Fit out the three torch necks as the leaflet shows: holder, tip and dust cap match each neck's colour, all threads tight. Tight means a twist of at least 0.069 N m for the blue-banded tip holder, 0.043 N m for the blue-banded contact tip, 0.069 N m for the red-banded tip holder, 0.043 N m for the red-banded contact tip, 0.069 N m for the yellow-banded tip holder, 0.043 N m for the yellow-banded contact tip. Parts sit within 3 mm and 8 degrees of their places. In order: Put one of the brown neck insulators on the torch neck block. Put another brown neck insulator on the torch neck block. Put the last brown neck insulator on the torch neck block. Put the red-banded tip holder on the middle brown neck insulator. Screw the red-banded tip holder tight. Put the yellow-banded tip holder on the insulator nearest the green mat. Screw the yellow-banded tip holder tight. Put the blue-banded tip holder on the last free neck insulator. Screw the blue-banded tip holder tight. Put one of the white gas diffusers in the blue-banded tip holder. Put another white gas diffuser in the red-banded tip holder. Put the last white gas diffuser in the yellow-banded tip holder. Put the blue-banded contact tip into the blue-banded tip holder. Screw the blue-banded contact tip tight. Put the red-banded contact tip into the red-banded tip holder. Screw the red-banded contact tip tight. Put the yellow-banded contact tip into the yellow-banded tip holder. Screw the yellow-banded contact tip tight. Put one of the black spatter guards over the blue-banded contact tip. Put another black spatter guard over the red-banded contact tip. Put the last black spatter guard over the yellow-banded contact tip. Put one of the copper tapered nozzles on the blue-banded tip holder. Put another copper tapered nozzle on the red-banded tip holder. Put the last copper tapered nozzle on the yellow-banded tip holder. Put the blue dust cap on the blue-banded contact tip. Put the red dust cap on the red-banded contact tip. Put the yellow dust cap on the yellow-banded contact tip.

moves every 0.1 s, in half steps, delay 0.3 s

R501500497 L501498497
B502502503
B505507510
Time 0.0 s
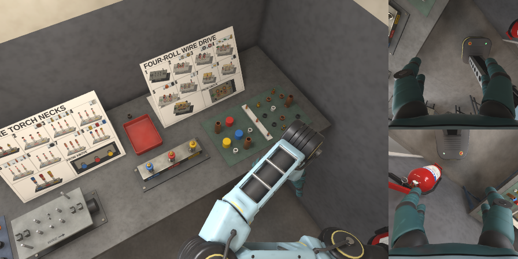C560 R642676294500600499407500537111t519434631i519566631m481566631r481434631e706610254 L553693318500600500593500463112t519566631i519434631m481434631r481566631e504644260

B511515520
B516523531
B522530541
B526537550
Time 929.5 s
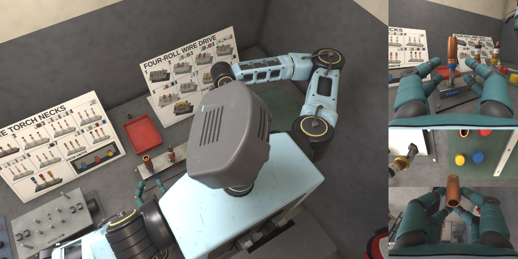C560 R520721379513597478587500549021t519482630i519519631m481505630r481495630e591670398 L458746334490478597599500511042t519529631i519470632m481471631r481529631e412705266

R392460458
R393476446
R393490436
R393498431
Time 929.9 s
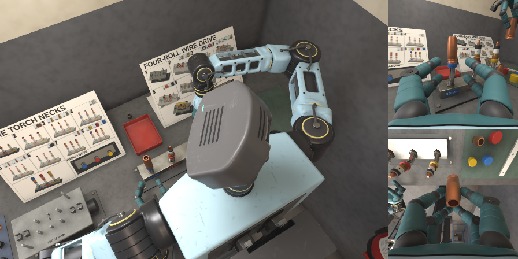C560 R506712375513597477587500549020t519482630i519518631m481505630r481495630e573666401 L458746334489478597599500511042t519529631i519470632m481471631r481529631e412705265

R400502432
R410506439
R426512452
R444520463
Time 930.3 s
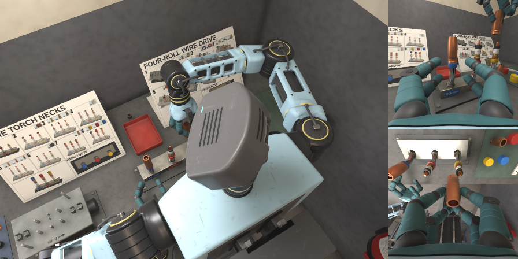C560 R486711364514596477587499549020t519482630i519518631m481505630r481495630e553665400 L458746334489478597599500511042t519529631i519470632m481471631r481529631e412705265

R466524478
R486524489
R498518496
hold
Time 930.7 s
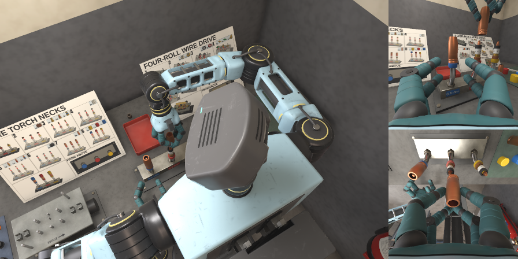C560 R477713358513597477587499549020t519482630i519518631m481505630r481495630e542666396 L458746334489478597599500511042t519529631i519470632m481471631r481529631e412705265

hold
hold
hold
hold
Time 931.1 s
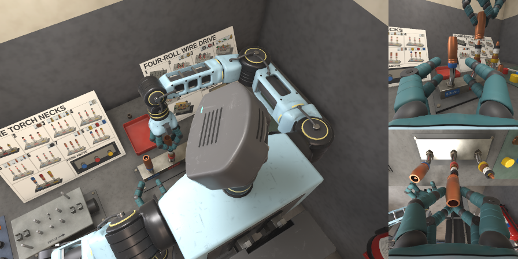C560 R477716358513597477587500549020t519482630i519518631m481505630r481495630e542667396 L458746334490478597599500511042t519529631i519470632m481471631r481529631e412705265

hold
R504498500
hold
R504498500
hold
R504500500
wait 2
R504502498
R504506500
R504510500
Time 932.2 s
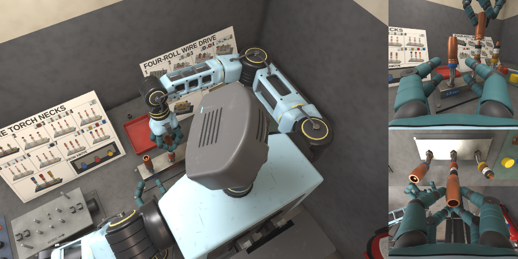C560 R477716358512597477587500549020t519482630i519518631m481505630r481495630e542667396 L458746334490478597599500511042t519529631i519470632m481471631r481529631e412705265

R503512503
R503514503
R503512503
R504510500
hold
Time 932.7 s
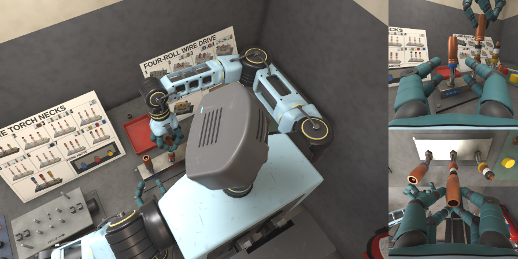C560 R477718359513597477587500549020t519482630i519518631m481505630r481495630e543668396 L458746334490478597599500511042t519529631i519470632m481471631r481529631e412705265

hold
hold
hold
R502498499
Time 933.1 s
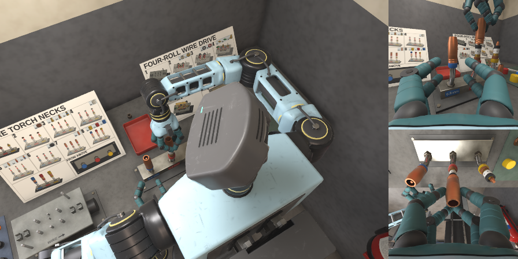C560 R477719359513597477587500549020t519482630i519518631m481505630r481495630e543669396 L458746334490478597599500511042t519529631i519470632m481471631r481529631e412705265

hold
hold
R502500499
hold
hold
R504502498
R504504498
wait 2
R502502499
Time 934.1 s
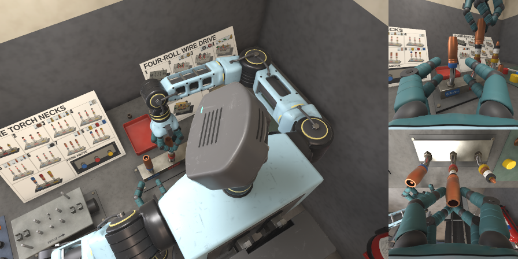C560 R477720359513597477587500549020t519482630i519518631m481505630r481495630e543669396 L458746334490478597599500511042t519529631i519470632m481471631r481529631e412705265

R504502498
R504504500
R504504500
R504506500
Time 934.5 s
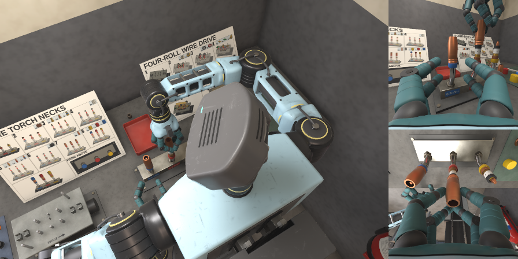C560 R477720359512597477587500549020t519482630i519518631m481505630r481495630e543669396 L458746334490478597599500511042t519529631i519470632m481471631r481529631e412705265

R504506498
R502506499
R502506499
R502506499
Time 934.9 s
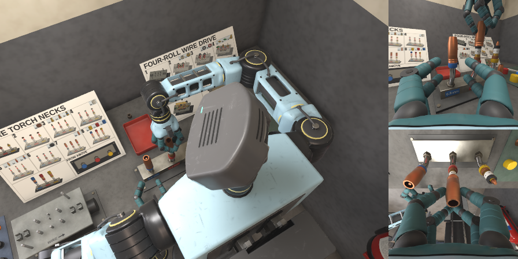C560 R477721359513597477587500549020t519482630i519518631m481505630r481495630e543670396 L458746334490478597599500511042t519529631i519470632m481471631r481529631e412705265

R504508498
R504508498
R504508498
R502506499
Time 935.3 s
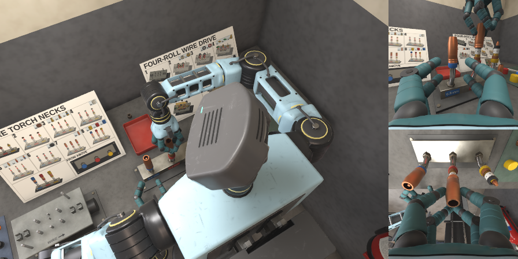C560 R477723359513597477587500549020t519482630i519518631m481505630r481495630e543670396 L458746334490478597599500511042t519529631i519470632m481471631r481529631e412705265

R502506499
R502506499
R503506501
R504506500
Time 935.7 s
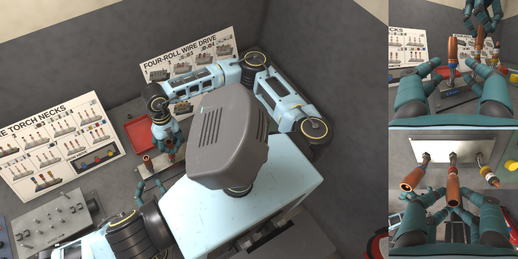C560 R477724359513597477587500549020t519482630i519518631m481505630r481495630e543671396 L458746334490478597599500511042t519529631i519470632m481471631r481529631e412705265

R504506500
R504506498
hold
R502504499
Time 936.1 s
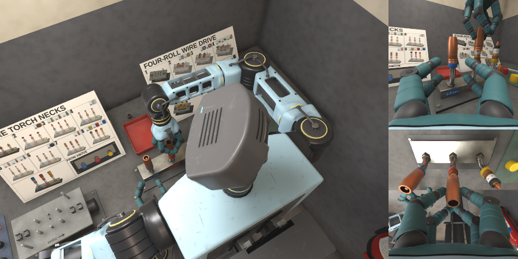C560 R477725359513597477587500549020t519482630i519518631m481505630r481495630e543672396 L458746334490478597599500511042t519529631i519470632m481471631r481529631e412705265

R502506499
R502506499
R504506498
R503506497
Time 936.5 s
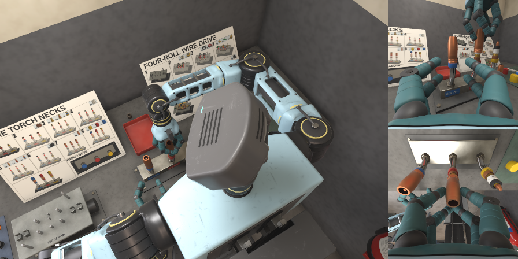C560 R477726359513597477587500549020t519482630i519518631m481505630r481495630e543672396 L458746334490478597599500511042t519529631i519470632m481471631r481529631e412705265

R504508498
R504508498
R504508498
R502506499
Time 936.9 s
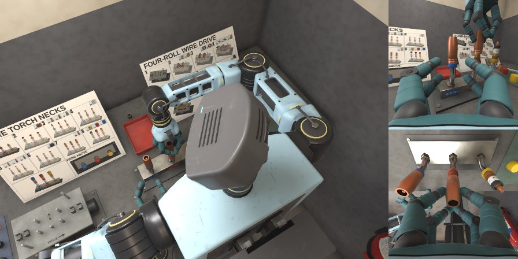C560 R477727359513597477587500549020t519482630i519518631m481505630r481495630e543673396 L458746334490478597599500511042t519529631i519470632m481471631r481529631e412705265

R502506499
R502506499
R504506500
R504506500
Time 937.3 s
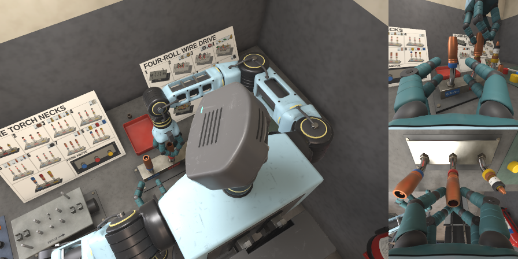C560 R477729358513597477587500549020t519482630i519518631m481505630r481495630e543673396 L458746334490478597599500511042t519529631i519470632m481471631r481529631e412705265

R504508500
R504508498
R502510499
R502496499
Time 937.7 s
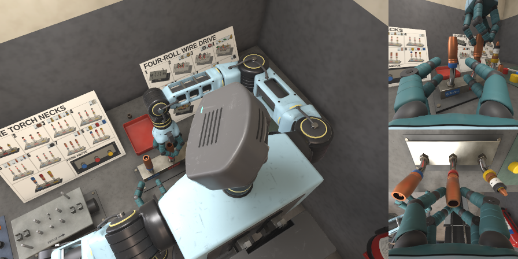C560 R477730359512597478587500549020t519482630i519518631m481505630r481495630e543674396 L458746334490478597599500511042t519529631i519470632m481471631r481529631e412705265

hold
hold
hold
R504496498
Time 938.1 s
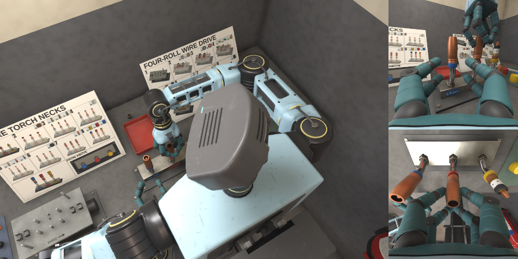C560 R477730359512597478587500549020t519482630i519518631m481505630r481495630e543674395 L458746334490478597599500511042t519529631i519470632m481471631r481529631e412705265

hold
Rt500518492i501471485m500474483r500526483
R504500498t500524488i501463478m500467475r500533475
R502502499i501463477
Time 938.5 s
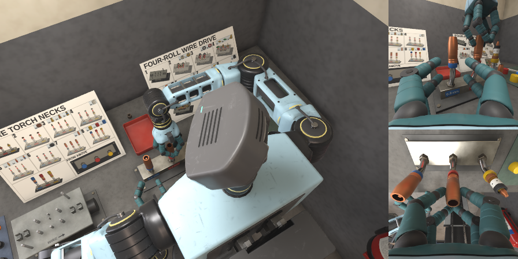C560 R477730359513597477587500549020t519481630i519518631m481505630r481495630e543674396 L458746334490478597599500511042t519529631i519470632m481471631r481529631e412705265

Ri501463477m500467475
R502502499i501463477r500533475
R502502499i501463477
R502504499
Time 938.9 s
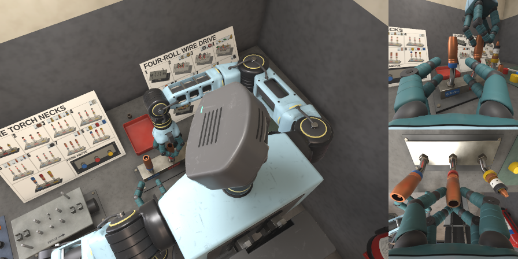C560 R477730359513597477587500549019t519483630i519518631m481505630r481495630e543674395 L458746334490478597599500511042t519529631i519470632m481471631r481529631e412705265

hold
R504504498
R504504498
R504506498
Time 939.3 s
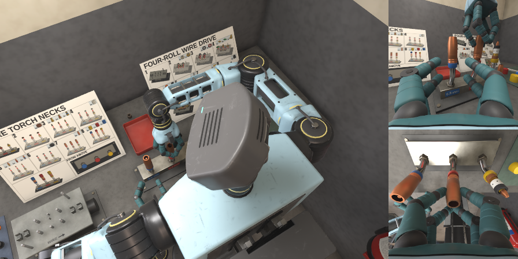C560 R477731359513597478587500549019t519483630i519518631m481505630r481495630e543674395 L458746334490478597599500511042t519529631i519470632m481471631r481529631e412705265

R504506498
R504506498
R504506498
hold
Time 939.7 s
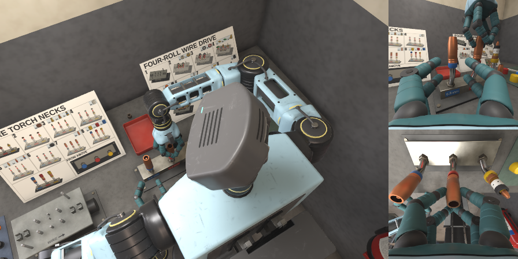C560 R477731358512597478587500549019t519483630i519518631m481505630r481495630e543674395 L458746334490478597599500511042t519529631i519470632m481471631r481529631e412705265

R504508500
hold
R504508500
R504508498
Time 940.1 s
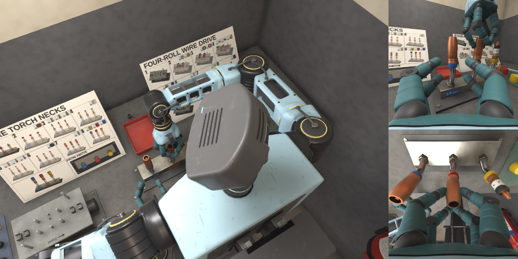C560 R477732358512597478587500549019t519483629i519518631m481505630r481495630e543674395 L458746334490478597599500511042t519529631i519470632m481471631r481529631e412705265

hold
R504510498
hold
R504512498t499522490i501463477
R504512498
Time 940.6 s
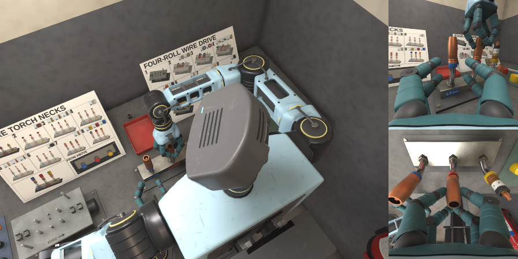C560 R477732359512597478587500549018t519483629i519518631m481505630r481495630e543675395 L458746334490478597599500511042t519529631i519470632m481471631r481529631e412705265

R504512498
R504512498
hold
hold
R505508496
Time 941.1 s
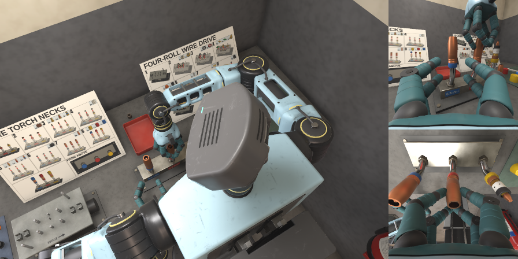C560 R477733359512597478587500549018t518483629i519518630m481505630r481495630e543675395 L458746334490478597599500511042t519529631i519470632m481471631r481529631e412705265

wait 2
R505506498t501520492i501465479m500469478r500531478
R505504498t501519493i501466481m500471480r500529480
R505502496t501518493i501468482m500472481r500528481
R503500497t500518493i501469483m500473482r500527482
R503498497t500516494i501471485m500475484r500525484
R505498496i501471485
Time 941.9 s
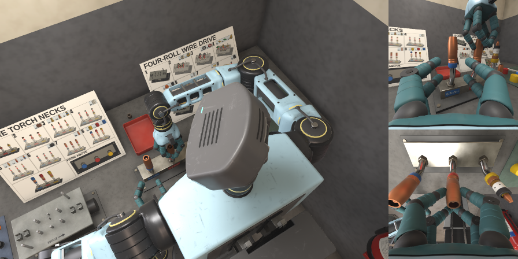C560 R477733359512597478587500549019t519482630i519517630m481505630r481495630e543675395 L458746334490478597599500511042t519529631i519470632m481471631r481529631e412705265

R505496498i501471485
Ri501471485
hold
hold
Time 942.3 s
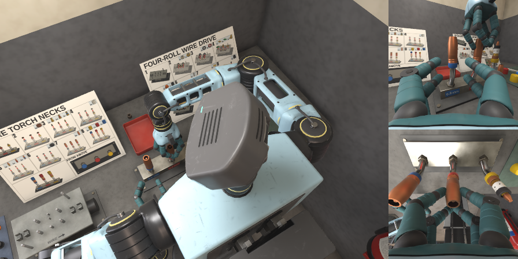C560 R477733359512597478587500549019t519482630i519517630m481505630r481495630e543675395 L458746334490478597599500511042t519529631i519470632m481471631r481529631e412705265

hold
R504496498
hold
hold
R504498498
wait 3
Rt500515495i501475488m500478487r500522487
Rt500506498i500489496m500490495r500510495
Rt500499500i500501500m500501500r500499500
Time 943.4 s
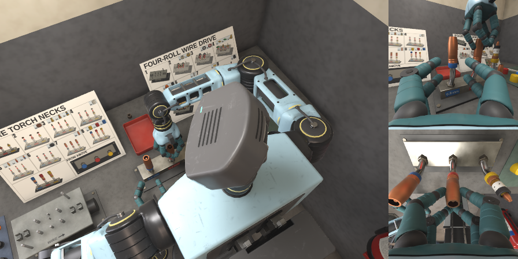C560 R477732359512597477587500549021t519481630i519518631m481506630r481494630e543675395 L458746334490478597599500511042t519529631i519470632m481471631r481529631e412705265

Rt500497500i500503500m500503500r500497500
Rt500496500i500504500m500504500r500496500
Rt500487500i500513500m500520500r500479500
Rt500487500m500520500
Rt500493500i500506500m500517500r500483500
Rt500501500m500509500
Rr500496500
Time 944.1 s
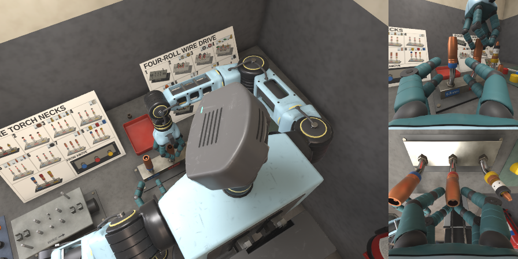C560 R477732358512597477587500549037t519472631i519526631m481516631r481484631e543675395 L458746334490478597599500511042t519529631i519470632m481471631r481529631e412705265

hold
hold
R504492498
R504482498
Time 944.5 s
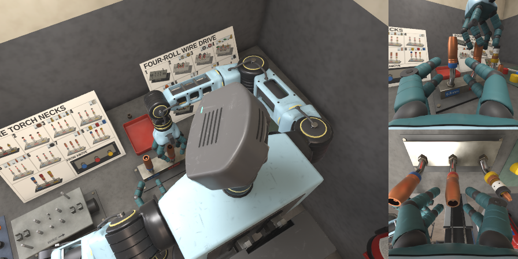C560 R477732359512597478587500549042t519470631i519529631m481528631r481472631e543675395 L458746334490478597599500511042t519529631i519470632m481471631r481529631e412705265

R502466499
R503450501
R513436510500502500500
R527430521500506500500
R552444543500510500500
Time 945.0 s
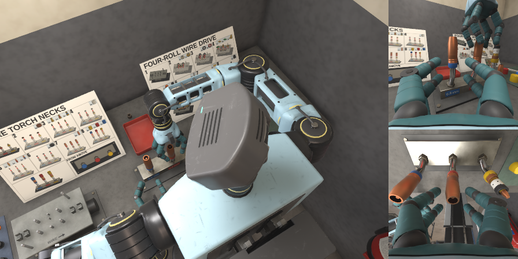C560 R477729359512597478587500549042t519471631i519529631m481529631r481471631e543673396 L458746334490478597599500511042t519529631i519470632m481471631r481529631e412705265

R573464562500512500500
R590484576499512498500
R595496583499512498500
R596506584499512498500
